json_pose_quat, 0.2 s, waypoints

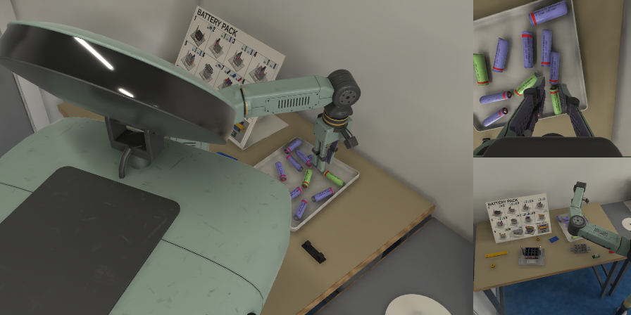R 795 -115 56, 5 7 -100, 81 -59 0, 25. Base. Camera -191 -277 925, 69 29 -67, 40 -92 0
{"arm": {"position": [0.795, -0.115, 0.056], "rotation": [0.019, -0.890, -0.455, -0.037], "gripper": 0.025}, "base": [0.000, 0.000, 0.000]}

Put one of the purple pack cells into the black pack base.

{"arm": {"position": [0.795, -0.116, 0.048], "rotation": [0.016, -0.889, -0.456, -0.032]}}
